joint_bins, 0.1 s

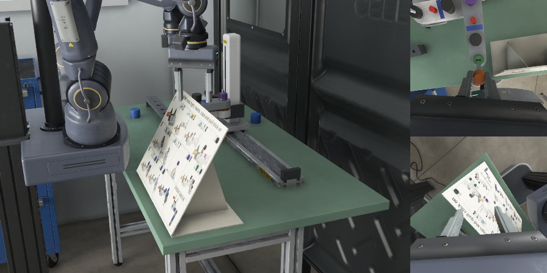R joints 13 -10 -11 110 -21 73 103, 284 -401 331, 0 0 -100, -84 54 1, 60. L joints -34 26 9 103 -22 67 39, 359 3 303, 2 2 -100, -25 -97 -2, 20. Torso joints 581. Base. Camera -80 -1532 664, 31 89 -34, 94 -33 -2

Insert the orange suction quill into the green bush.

128 128 128 128 128 128 128 138 128 129 128 130 127 125 129 23 128 128 128 128
